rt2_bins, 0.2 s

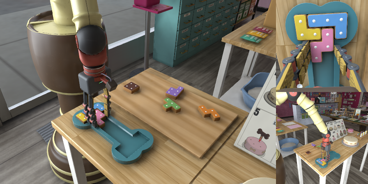R 396 -438 37, -1 0 -100, 41 91 0, 53. Camera 713 -966 569, -26 77 -58, 94 33 1

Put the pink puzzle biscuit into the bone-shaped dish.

0 128 128 128 128 128 128 130
